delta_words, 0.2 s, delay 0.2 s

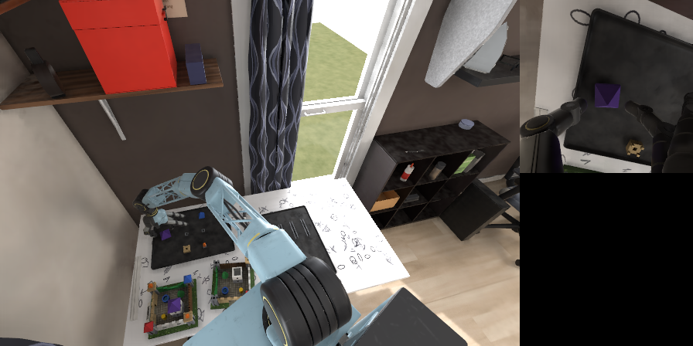R -539 1165 678, 1 100 0, 88 -1 48, 65, tips 0 -46 175, 30 125 157, 0 43 178, -30 124 157. Base. Camera 1230, 0 72 69, 100 0 0

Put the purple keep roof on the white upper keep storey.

R down 19 away 5 close 3t500502500i500499500m500500501r500501500 B500500500
